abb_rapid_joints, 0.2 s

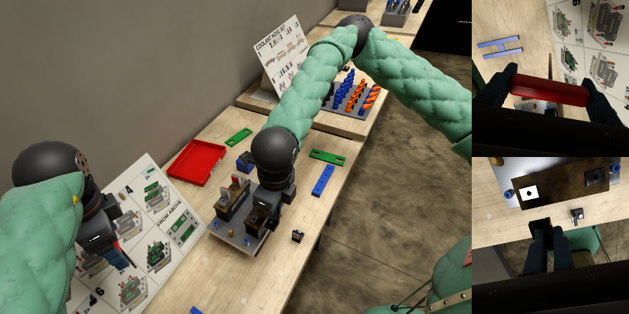R joints 111 24 -92 119 -71 86 -85, 551 77 179, 0 0 -100, -1 -100 0, 10. L joints 135 51 -123 99 -63 90 105, 753 349 281, 0 0 -100, 91 -42 0, 83. Torso joints 480. Base. Camera 376 408 738, 45 -56 -70, -83 -54 -11
T_ROB_R: MoveAbsJ [111.2,23.7,-92.1,119.5,-70.7,86.2,-84.8], vmax, fine, tool0;
T_ROB_R: g_MoveTo 9.8;
T_ROB_L: MoveAbsJ [135.3,51.0,-122.8,99.3,-63.3,90.2,105.4], vmax, fine, tool0;
T_ROB_L: g_MoveTo 83.1;
Set_torso [480.1];
Set_base [0.0,0.0,0.0];

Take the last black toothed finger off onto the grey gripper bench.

T_ROB_R: MoveAbsJ [109.0,23.4,-94.1,123.7,-73.9,83.3,-80.8], vmax, fine, tool0;
T_ROB_R: g_MoveTo 0.0;
T_ROB_L: MoveAbsJ [135.2,51.0,-122.9,99.2,-63.3,90.1,105.3], vmax, fine, tool0;
T_ROB_L: g_MoveTo 60.1;
Set_base [0.0,0.1,0.0];
